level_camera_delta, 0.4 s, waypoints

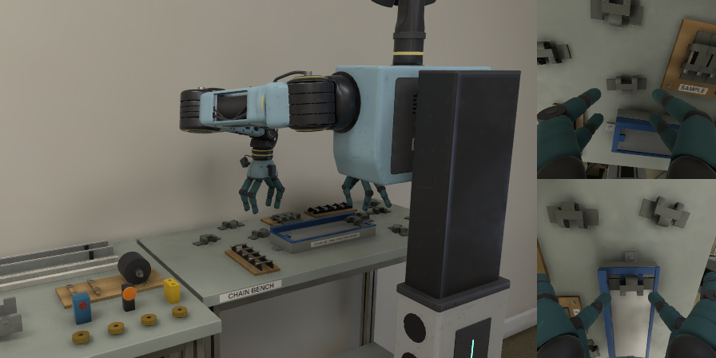R 275 396 1475, 1 100 0, 53 -1 -85, 112, tips 19 -92 115, 19 92 115, -19 37 132, -19 -29 131. L -16 392 1420, 0 100 0, 76 0 65, 61, tips 19 39 131, 19 -39 131, -19 -39 131, -19 39 131. Base. Camera 483, 0 22 98, 100 -1 0

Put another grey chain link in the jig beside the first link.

R517487555509503484500t500500499i500500500m500500501r500500500 L500500500500500500501t500500500i500500500m500500500r500500500 B500500500
